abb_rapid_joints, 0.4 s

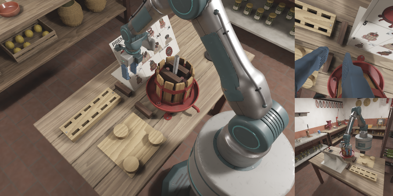R joints 9 41 102 3 33 170, 598 -82 194, 7 2 -100, -2 -100 -2, 37. Torso joints 255. Base. Camera 98 430 1029, 35 -43 -83, -79 -62 -1
MoveAbsJ [8.9,41.3,101.8,3.1,33.1,169.8], vmax, fine, tool0;
g_MoveTo 37.1;
Set_torso [255.0];
Set_base [0.0,0.0,0.0];

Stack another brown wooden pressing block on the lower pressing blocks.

MoveAbsJ [8.2,51.9,98.7,6.8,23.6,166.0], vmax, fine, tool0;
